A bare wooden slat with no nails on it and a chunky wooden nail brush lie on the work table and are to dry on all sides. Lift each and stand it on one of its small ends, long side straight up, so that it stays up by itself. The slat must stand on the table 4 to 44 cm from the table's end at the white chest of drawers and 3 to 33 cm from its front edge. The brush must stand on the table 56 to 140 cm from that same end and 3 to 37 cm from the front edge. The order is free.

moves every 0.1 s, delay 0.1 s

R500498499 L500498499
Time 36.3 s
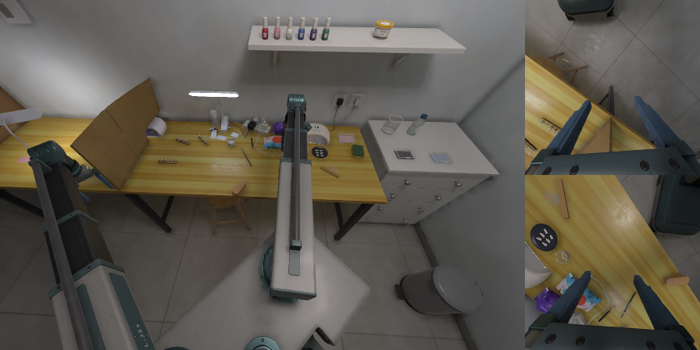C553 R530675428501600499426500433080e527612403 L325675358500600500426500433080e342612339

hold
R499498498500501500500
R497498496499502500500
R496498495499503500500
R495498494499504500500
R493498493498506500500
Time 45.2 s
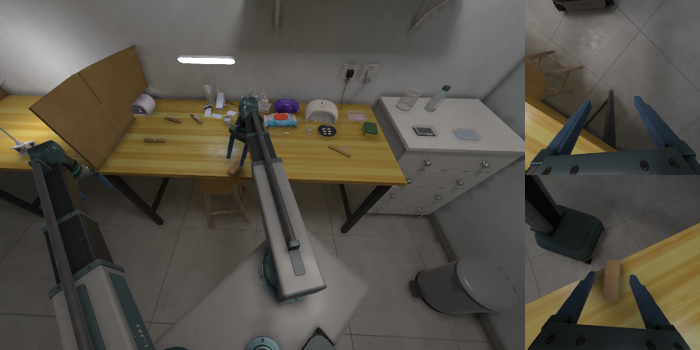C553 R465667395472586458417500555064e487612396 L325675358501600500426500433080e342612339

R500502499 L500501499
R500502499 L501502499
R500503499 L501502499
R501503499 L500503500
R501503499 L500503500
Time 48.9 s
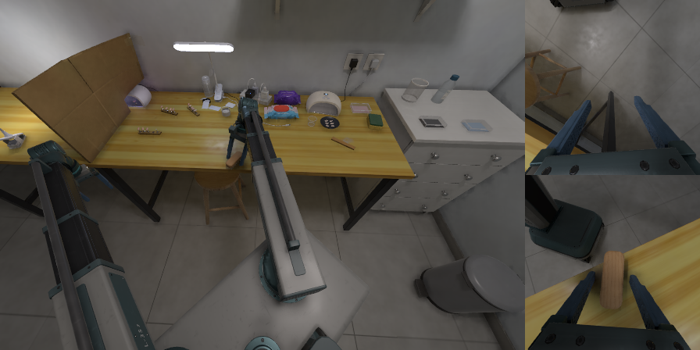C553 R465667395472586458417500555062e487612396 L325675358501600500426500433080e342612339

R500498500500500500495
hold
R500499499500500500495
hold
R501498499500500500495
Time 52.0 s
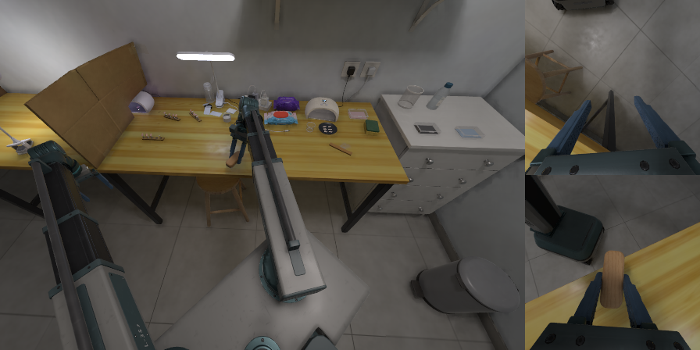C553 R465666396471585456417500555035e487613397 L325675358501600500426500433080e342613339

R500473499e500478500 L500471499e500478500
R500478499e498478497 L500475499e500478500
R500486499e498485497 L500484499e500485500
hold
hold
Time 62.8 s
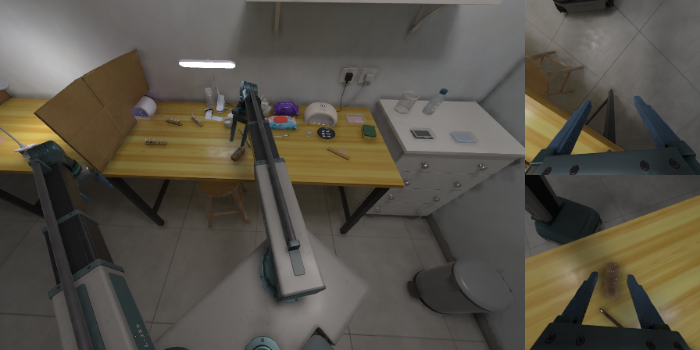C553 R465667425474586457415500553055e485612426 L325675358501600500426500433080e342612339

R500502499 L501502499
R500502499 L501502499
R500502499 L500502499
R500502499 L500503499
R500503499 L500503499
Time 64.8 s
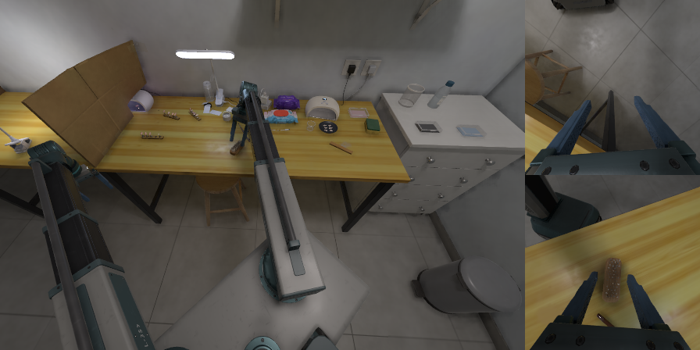C553 R465667425474586457415500553055e485612426 L325675358501600500426500433080e342612339

R501503499 L500503499
R501503499 L500503499
R500503499 L500503499
R500503500 L501503500
R500503500 L501503500
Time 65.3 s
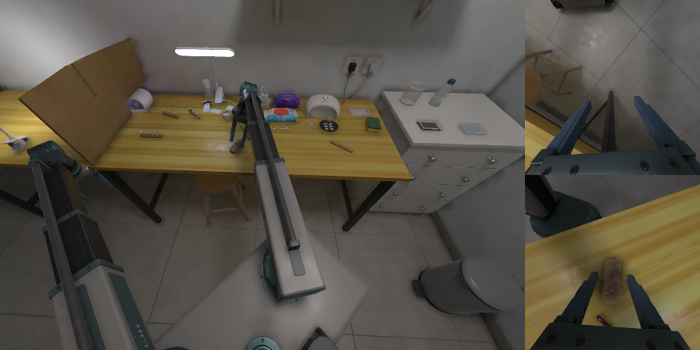C553 R465667425474586457415500553055e485612426 L325675358501600500426500433080e342612339

R500503499 L500503499
R500502499 L500503499
R500502499 L500502499
R501502499 L500502499
R501502499 L500502499
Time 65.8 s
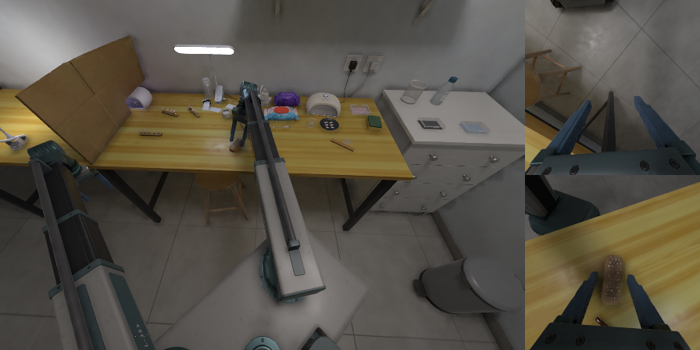C553 R465667425474586457415500553055e485612426 L325675358501600500426500433080e342612339

R500501499 L500502499
R500501499 L500501499
R500501499 L500501499
R500501499 L501501500
R500500500 L501501500
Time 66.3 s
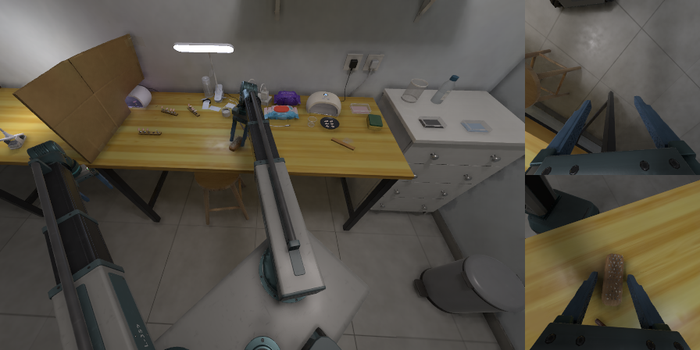C553 R465667425474586457415500553055e485612426 L325675358501600500426500433080e342612339

R500500500 L500500499
R500500499 L500500499
L500500499
R501499499
R501499499 L500500499
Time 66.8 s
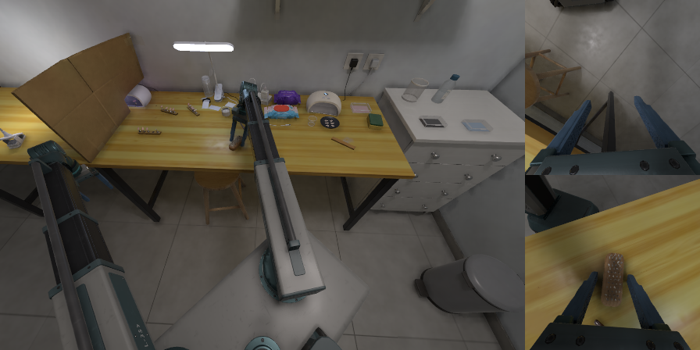C553 R465667425474586457415500553055e485612426 L325675358501600500426500433080e342612339

R500499499
R500499499
hold
hold
R500498500500500500460
R500498500500500500460
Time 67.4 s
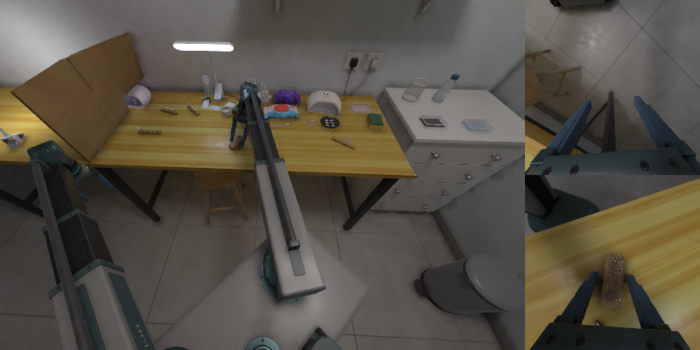C553 R465667425474586457415500553055e485612426 L325675358501600500426500433080e342612339

R500498499500500500460
R500498499500500500460
R500498499500500500462
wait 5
R500497499 L500497499
R500492499e501494500 L500492499e500494501
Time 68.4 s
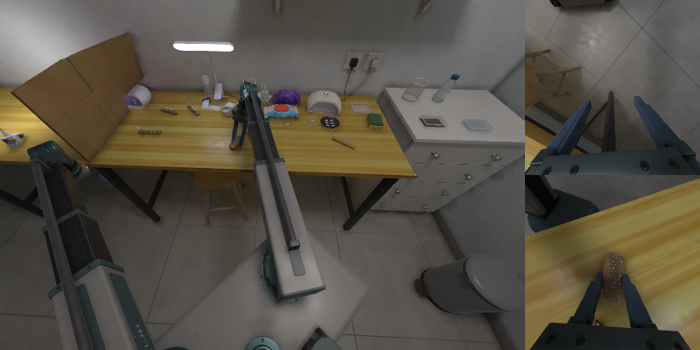C553 R465667425474586457415500553035e485612426 L325675358501600500426500433080e342612339

R501483499e501486500 L500484499e500486501
R501475499e502480502 L500475499e500480501
R500470499e502478503 L501470499e500478501
R500470499e502478504 L500469500e500478501
R500471500e501478503 L500470500e500478501
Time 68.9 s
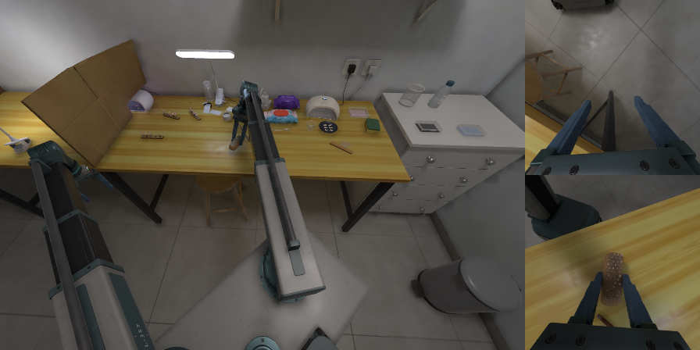C553 R465666425473586456415500553035e486613426 L325675358500600500426500433080e342613339

R500472499e500479501 L500470499e500479500
R500477499e499478498 L501475499e500478500
R500485499e498485496 L500483499e500485500
R500494499501500500500 L500493499
hold
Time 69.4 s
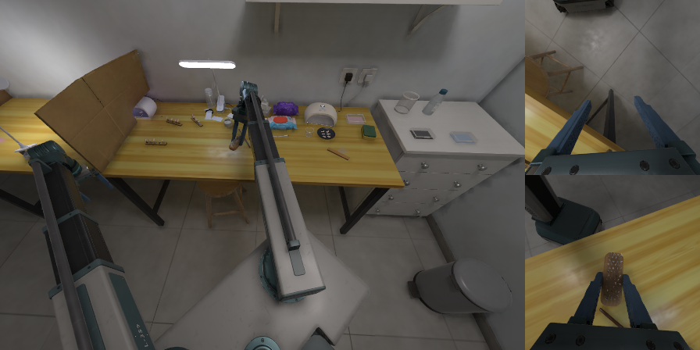C553 R465667425473586457415500553035e485612426 L325675358501600500426500433080e342612339

hold
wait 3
R501499499501500499500
R501500499502500499500
R501500499502500499500
R501500499502500499500
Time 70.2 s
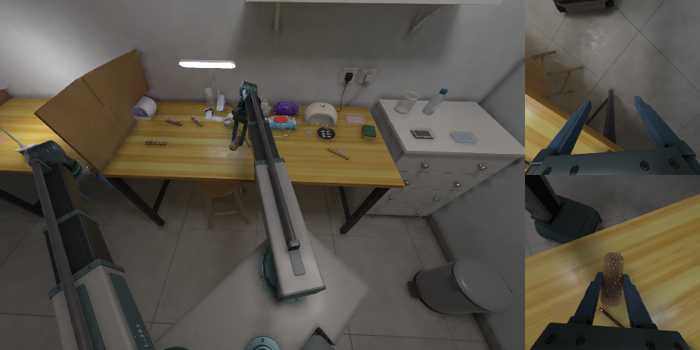C553 R465667425474587458415500553035e485612425 L325675358501600500426500433080e342612339

R501501499503500498500
R501502499503500498500
R502502499504500498500
R503502498504500498500
R502502498504500498500
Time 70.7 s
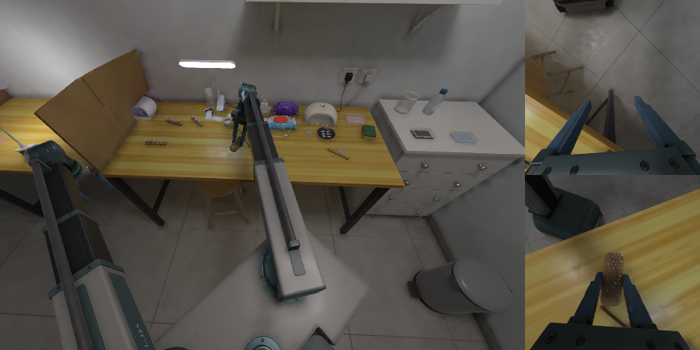C553 R466669425477590463415500553035e485612422 L325675358501600500426500433080e342612339

R502503499505500497500
R503503499505500497500
R503503499506500497500
R503503500506500496500
R503503500506500496500
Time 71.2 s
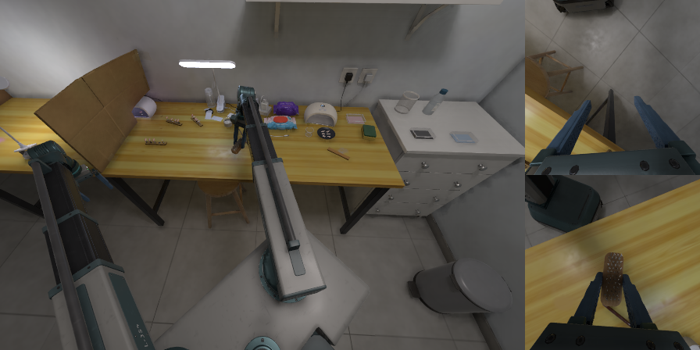C553 R467672425482594471415499553035e483612417 L325675358501600500426500433080e342612339

R504503500507500496500
R504502499507500496500
R504502499507500496500
R504501500507500496500
R504501501507500495500
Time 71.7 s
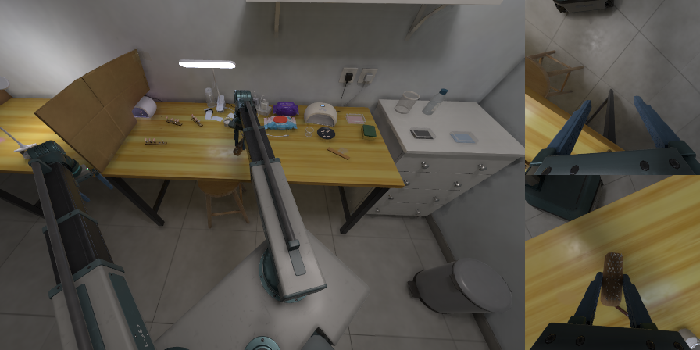C553 R469674425489598483415500553035e481612410 L325675358501600500426500433080e342612339

R505500501508500495500
R505500500508500495500
R505499500508500495500
R505498501509500495500
R505498500509500495500
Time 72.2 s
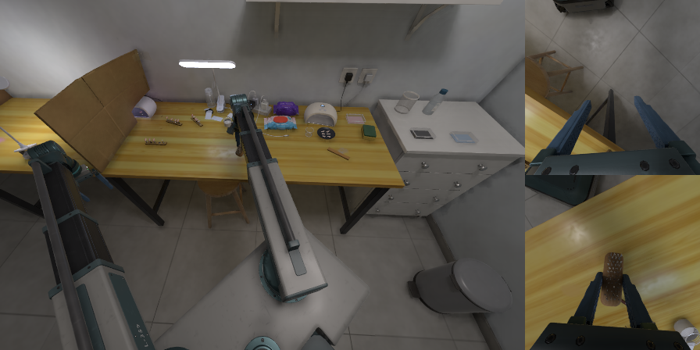C553 R471675426498600497415500553035e479612402 L325675358501600500426500433080e342612339

R505497500509500495500
R505496501509500495500
R505495501509500495500
R505494500509500494500
R505493500509500494500
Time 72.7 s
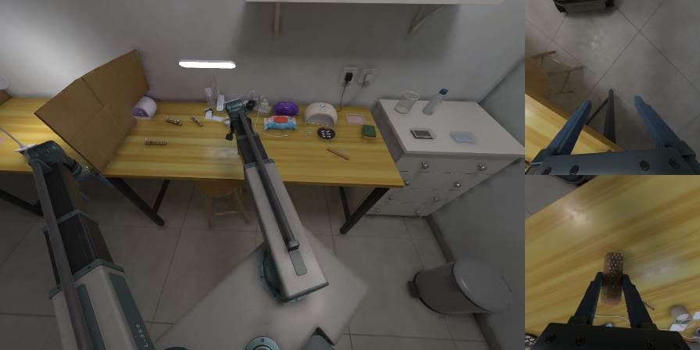C553 R474674426508599514415499552035e476612392 L325675358501600500426500433080e342612339

R505493500509500495500
R505492499509500495500
R505491499509500495500
R505490500509500495500
R504489499509500494500
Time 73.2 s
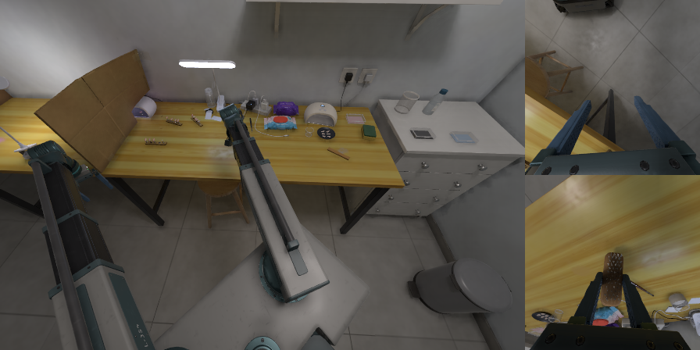C553 R477670427519593532415499552035e473612381 L325675358501600500426500433080e342612339

R504489499509500494500
R504488498508500495500
R504488498508500495500
R504487497508500495500
R504487497508500495500
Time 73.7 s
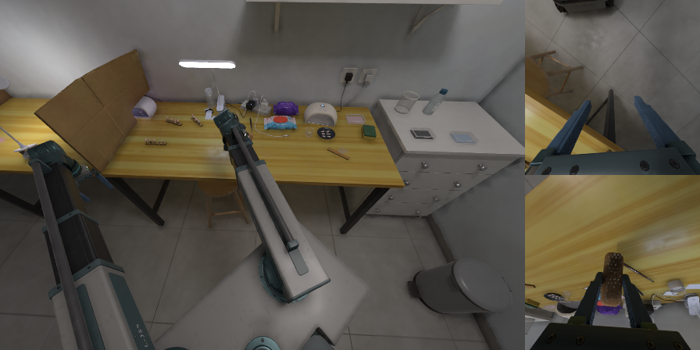C553 R479665426527585545415500552035e471612374 L325675358501600500426500433080e342612339

R503486497508500495500
R502486497508500496500
R502486497508500496500
R502486497507500496500
R502486496507500496500
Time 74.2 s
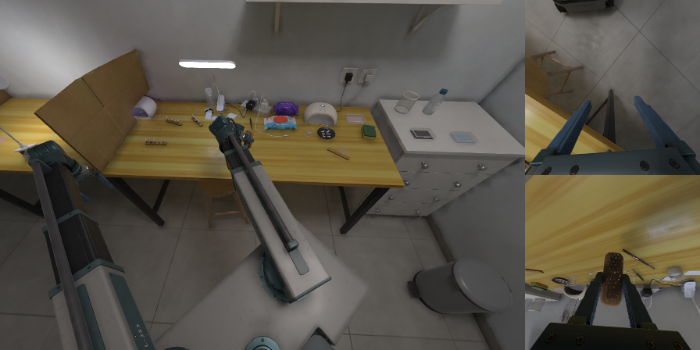C553 R480658425535574558415499552035e469612365 L325675358501600500426500433080e342612339

R502486496507500496500
R502487496506500496500
R501487496506500496500
R501487496506500496500
R501488496505500497500
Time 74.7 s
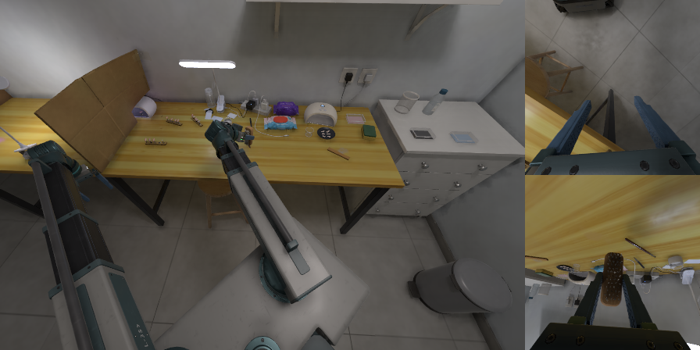C553 R481652423539565565415500552035e468612360 L325675358501600500426500433080e342612339

R501489496505500497500
R501489496505500497500
R500490496504500498500
R500491496504500498500
R501492497503500498500
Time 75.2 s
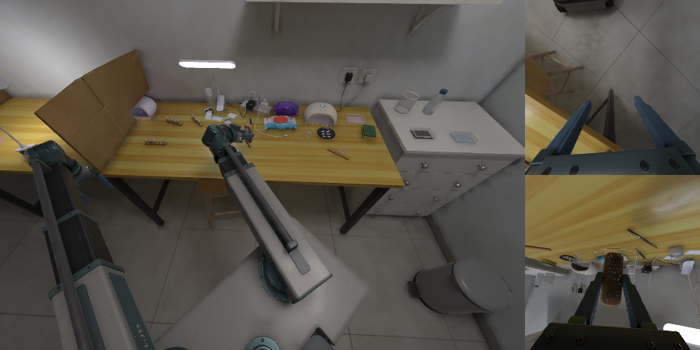C553 R481647421543556571415500552035e467612355 L325675358501600500426500433080e342612339

R501492497503500498500
R500493497503500498500
R500494497
R500496498
R501496499501500500500
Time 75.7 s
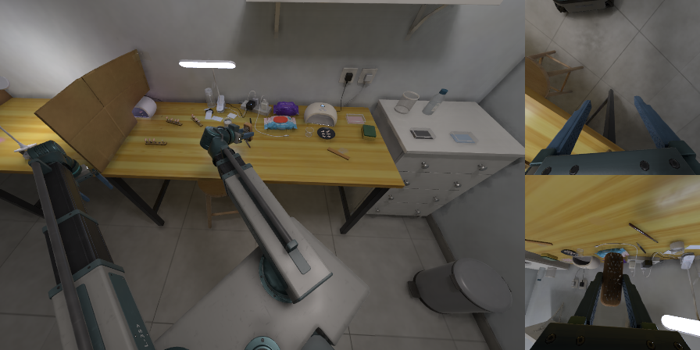C553 R481644420545552573415500552035e466612352 L325675358501600500426500433080e342612339

R501497499501500500500
hold
hold
R501500499 L500500499
R501505499e500507500 L500505499e500507500
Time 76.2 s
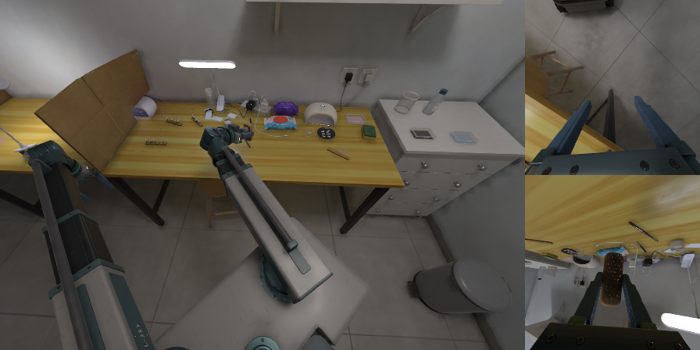C553 R481643420545551574415499552035e466612352 L325675358501600500426500433080e342612339

R500513499e499515500 L501513500e500515501
R500520500e499520501 L501520500e500520501
R500525500e500522502 L500526500e500522500
R501526499e501522502 L500527499e500522500
R501524499e500522501 L500526499e500522500
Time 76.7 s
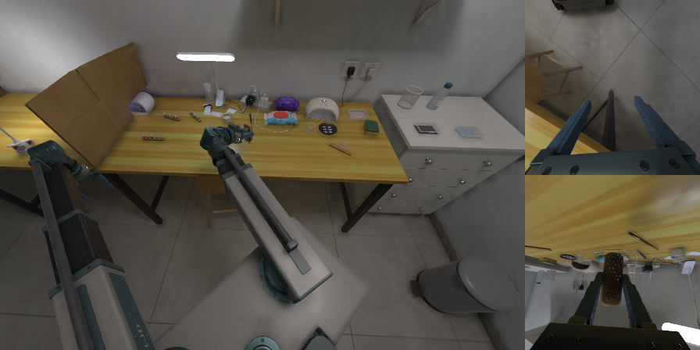C553 R481644420544552573415500552035e466612352 L325675358501600500426500433080e342612339

R500523499e500521501 L501526499e500521500
R500523499e499522501 L501527499e500522500
R500523499e500522501 L500526499e500522500
R501522499e500521501 L500526500e499521501
R501519499e499522500 L500523500e500522501
